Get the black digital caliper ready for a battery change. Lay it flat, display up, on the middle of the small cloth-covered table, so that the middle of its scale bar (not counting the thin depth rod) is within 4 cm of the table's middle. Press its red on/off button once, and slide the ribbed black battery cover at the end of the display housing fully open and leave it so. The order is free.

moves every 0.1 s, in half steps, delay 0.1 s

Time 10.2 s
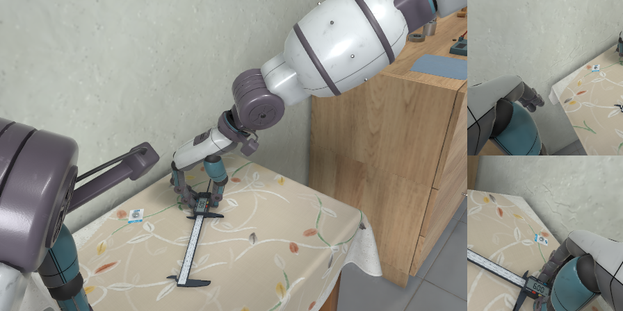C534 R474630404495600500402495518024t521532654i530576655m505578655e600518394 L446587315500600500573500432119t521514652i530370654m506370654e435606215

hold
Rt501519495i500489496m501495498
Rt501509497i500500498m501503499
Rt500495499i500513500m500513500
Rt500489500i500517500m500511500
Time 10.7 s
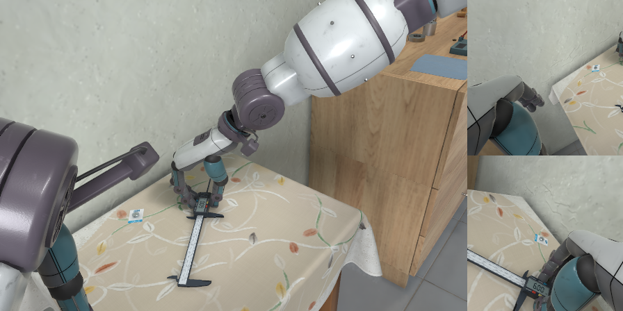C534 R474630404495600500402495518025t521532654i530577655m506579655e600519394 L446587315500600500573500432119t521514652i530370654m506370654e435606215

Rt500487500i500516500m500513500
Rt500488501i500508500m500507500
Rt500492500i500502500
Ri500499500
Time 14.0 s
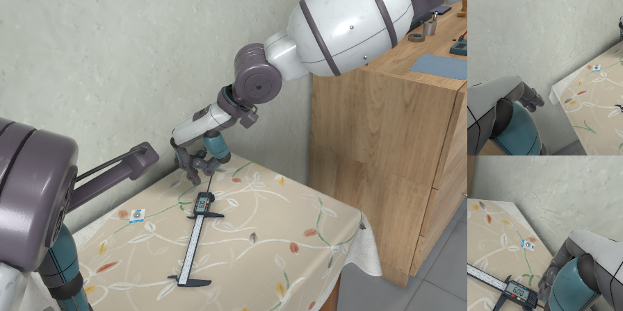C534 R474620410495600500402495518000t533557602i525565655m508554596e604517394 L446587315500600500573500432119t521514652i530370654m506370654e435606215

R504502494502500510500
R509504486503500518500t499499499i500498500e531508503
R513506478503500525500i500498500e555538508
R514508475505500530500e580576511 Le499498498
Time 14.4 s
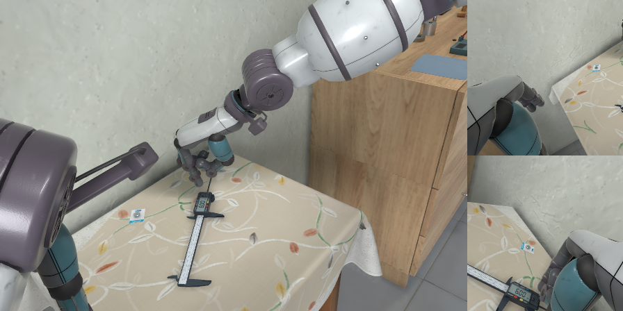C534 R475620408486599502403486518000t530555600i525562654m509555593e607517394 L445587315500600500573500432119t521514652i530370654m506370654e435606215

R515510477505500530500
R515510479505500530500
R513510480505500530500e578610497
R513512484505500528500e564598492
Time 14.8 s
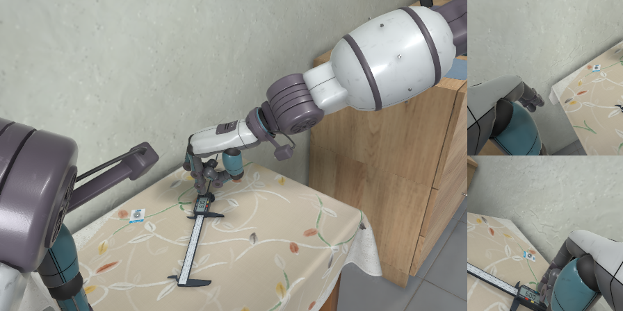C534 R477622403466594506408466517000t530555600i526560654m509555593e623535396 L445587315500600500573500432119t521514652i530370654m506370654e435606215

R508512488503500525500
R508514493502500521500
R506512498503500518500e533568487
R504512499503500518500e524542490
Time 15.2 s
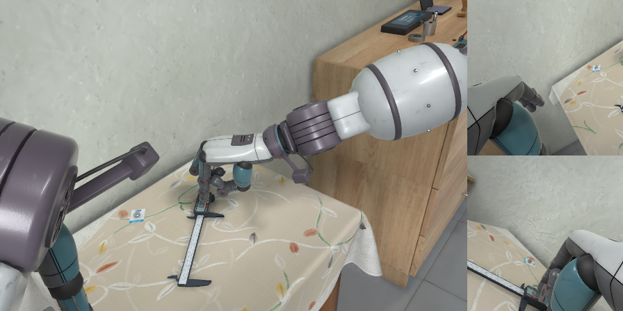C534 R478624401452587508414451515000t530555600i526560654m509555593e634553394 L446587315500600500573500432119t521514652i530370654m506370654e435606215

R501510497504500516500e513522495
R503512497503500512500e507512497
R502506499501500508500e504506499
R502504499e502502499
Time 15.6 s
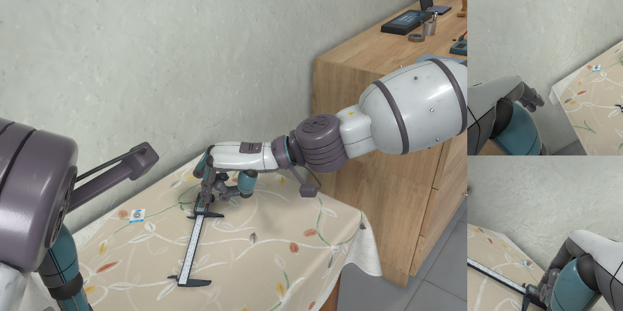C534 R478626401444582510419443514000t530555600i526560654m509555593e637558393 L445587315500600500573500432119t521514652i530370654m506370654e435606215

hold
hold
hold
R500502500
R500506500
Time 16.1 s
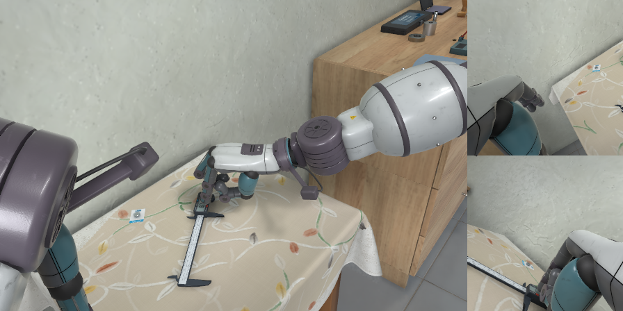C534 R478626400443582510420442514000t530555600i526560654m509555593e638558392 L445587315500600500573500432119t521514652i530370654m506370654e435606215

R502508499e500500500
R502508499e500500500
R500506500e498500501
R498510501e496500501
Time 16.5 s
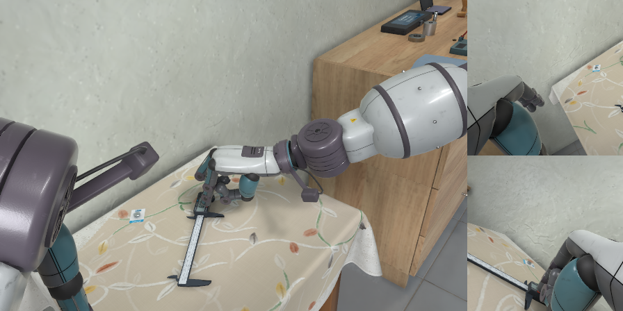C534 R479627400443582510420442514000t530555600i526560654m509555593e638559392 L445587315500600500573500432119t521514652i530370654m506370654e435606215

R498510501e496500501
R500510500e494502500
R500500500e502502499
Re502502499
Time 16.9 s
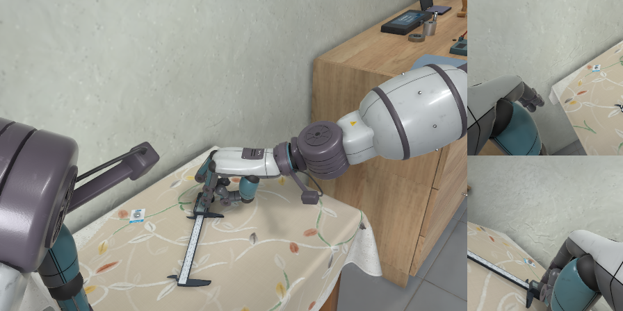C534 R479628400443581510420442514000t530555600i526561654m509555593e637558393 L446586315500600500573500432119t521514652i530370654m506370654e435606215

hold
hold
hold
hold
R500492500i500498499
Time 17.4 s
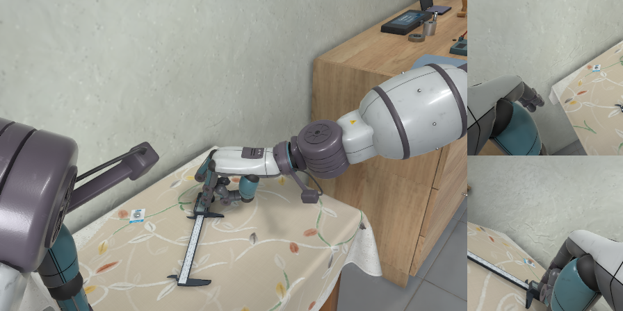C534 R479628400443582510420442514000t530555600i526560654m509555593e637559393 L446587315500600500573500432119t521514652i530370654m506370654e435606215

R499484503e499482503
R497482519i500498499e493476505
R493486537e487480505
R492494546e491486504
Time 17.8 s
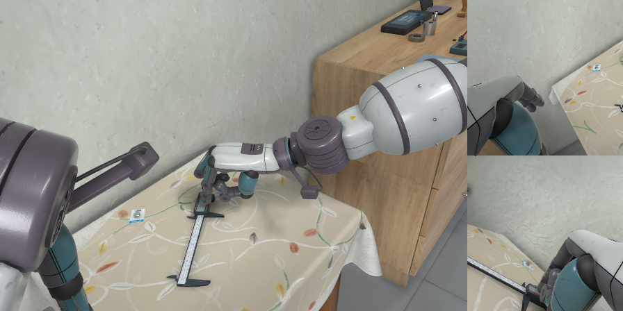C534 R478625402443581510420442514000t530555600i526558653m509555593e637556393 L446587315500600500573500432119t521514652i530370654m506370654e434606215

R492502540e488498503
R496504523e492504501
R499502509e498502501
Re500498500
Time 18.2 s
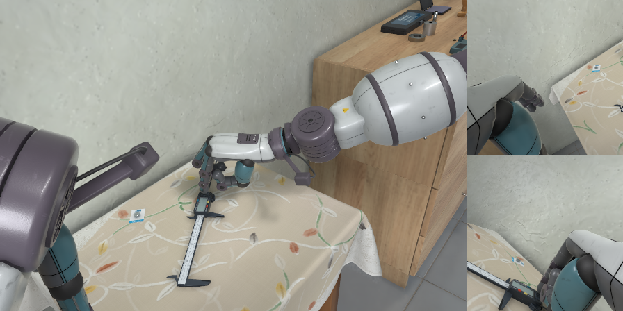C534 R477625409443582510420442514000t530555600i526558653m509555593e635555394 L446587315500600500573500432119t521514652i530370654m506370654e435606215

hold
hold
R501508497
R500514496e500504500
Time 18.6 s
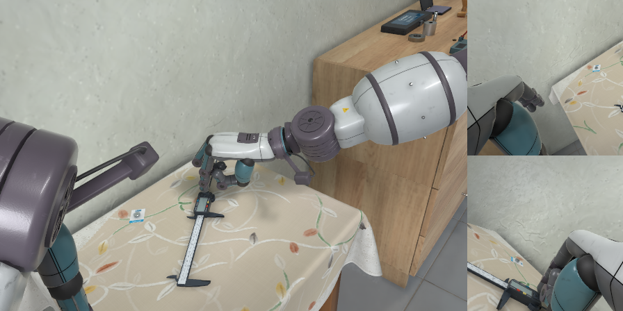C534 R477625409443582510420442514000t530555600i526558653m509555593e635555394 L446587315500600500573500432119t521514652i530370654m506370654e435606215

R500516496e494508500
R499514498e494508500
R500512500e500504500
R500510500e498500501
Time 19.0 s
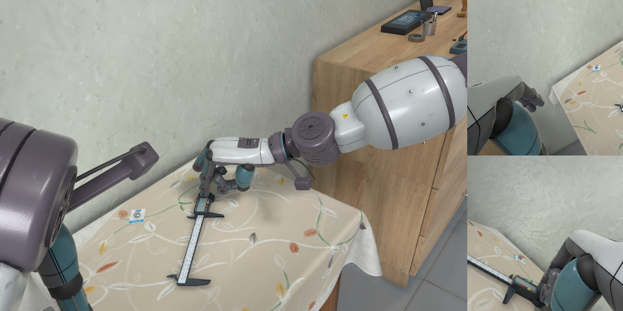C534 R477628409443581510420442514000t530555600i526558653m509555593e634556394 L445587315500600500573500432119t521514652i530370654m506370654e435606215

R501510502i500500501e498498501
R500510504i500501501e498500501
R502510510i500499500e500502500
R501510513i500501500e500500500
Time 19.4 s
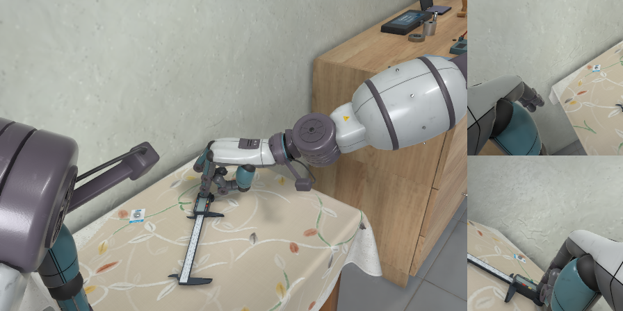C534 R477628409443581510420442514000t530555600i526560654m509555593e634556394 L446586315500600500573500432119t521514652i530370654m506370654e434606215

R502510516i500499500e500500500
R500510515e500502500
R501510514e500502500
R501510514e500502500
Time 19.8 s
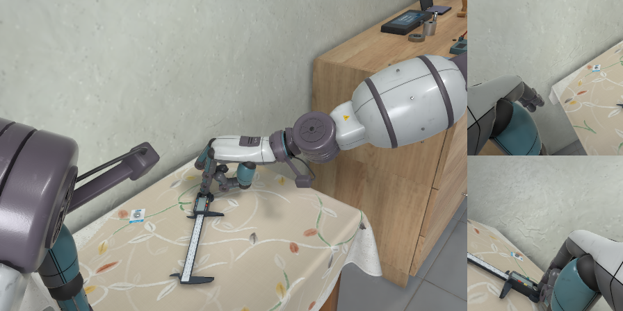C534 R478628412443581510420442514000t530554600i526561654m509555593e634556394 L446586315500600500573500432119t521514652i530370654m506370654e434606215

R501508513i500498499e500502500
R500508511e500502500
Ri500497499e500500500
R500506504i500498500
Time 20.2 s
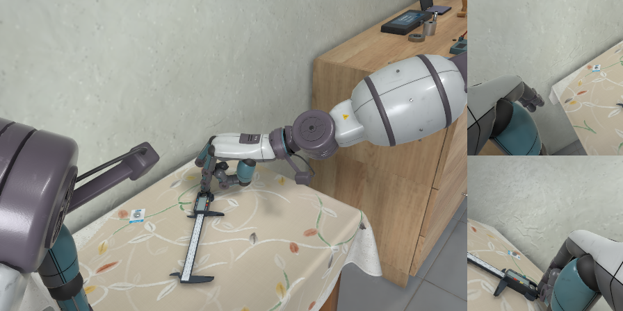C534 R478628414443581510420442514000t530555600i526561654m509555593e634556394 L446586315500600500573500432119t521514652i530370654m506370654e434606215

R499498503i500497499
R499488503
R498472501499500496500
R500458500499500492500i500499500
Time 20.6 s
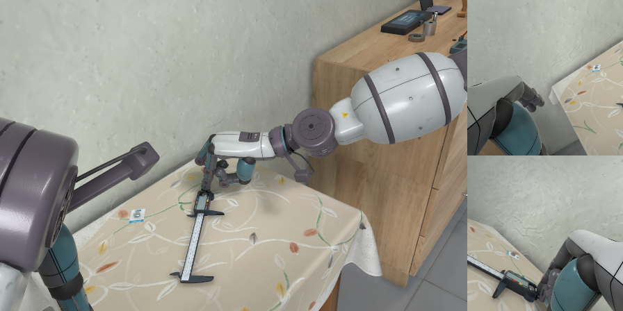C534 R478627414443581510420442514000t530554600i526559653m509555593e634554394 L446587315500600500573500432119t521514652i530370654m506370654e434606215

R500456500498500490500i500501500
R504464499499500486500
R504472500498500484500i500499500
R503470503498500484500i500501500
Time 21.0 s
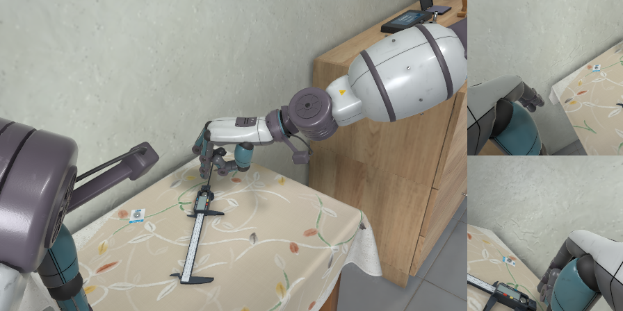C534 R478619414448585509416447515000t530555600i526559653m509555593e630538395 L446586315500600500573500432119t521514652i530370654m506370654e434606215

R504472500497500482500i500499500
R508464499496500480500i500501500
R513460499497500475500i500499500
R516456498495500472500i500499500
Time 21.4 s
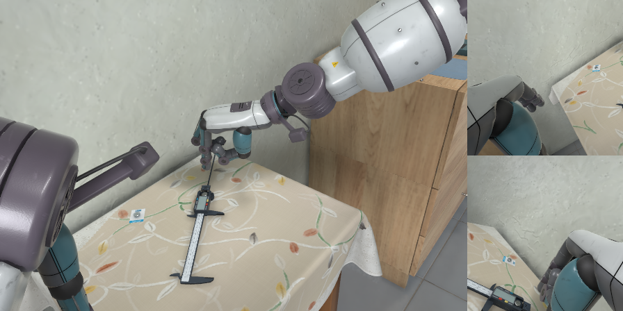C534 R480613414458591507411458516000t530555600i526560654m509555593e623519393 L446587315500600500573500432119t521514652i530370654m506370654e434606215

R521450498494500468500
R525444499494500464500
R528442500495500461500
R526446500495500465500e430386433
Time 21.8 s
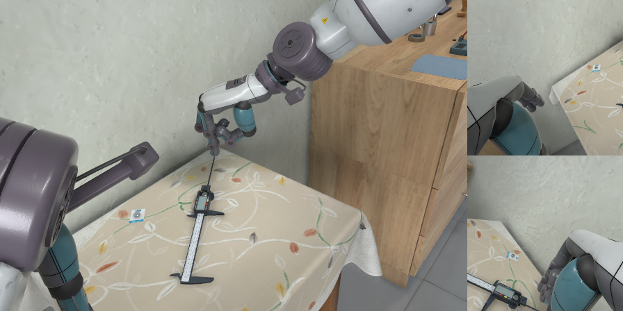C534 R485604414478597503404477517000t530554600i526560654m509555593e611491385 L446587315500600500573500432119t521514652i530370654m506370654e434606215

R520460501495500472500e451428453
R515476500498500479500e467458470
R507490502499500487500 L501502502
hold
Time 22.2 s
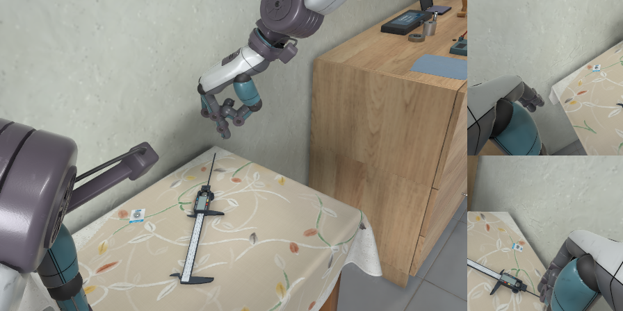C534 R491595414497600500402496518000t530554600i526560654m509555593e601474375 L446587315500600500573500432119t521514652i530370654m506370654e435606215

hold
hold
hold
hold
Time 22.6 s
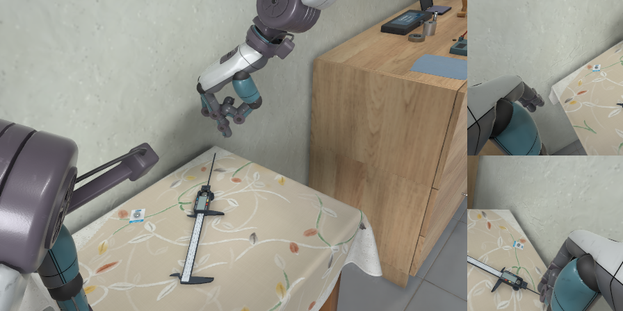C534 R491595414499600500402499518000t530554600i526560654m509555593e600473374 L445587315500600500573500432119t521514652i530370654m506370654e435606214

hold
hold
hold
hold
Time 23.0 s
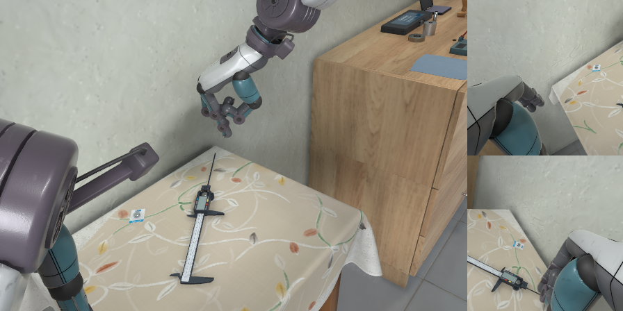C534 R491595414499600500402499517000t530554600i526560654m509555593e600473374 L445587315500600500573500432119t521514652i530370654m506370654e435606214

hold
hold
hold
hold
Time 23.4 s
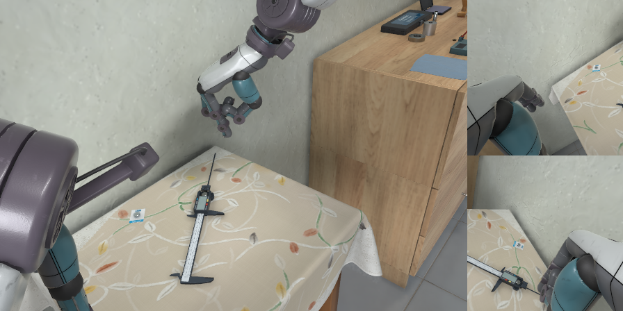C534 R491595414499600500402499517000t530554600i526560654m509555593e600473374 L446587315500600500573500432119t521514652i530370654m506370654e435606214

done
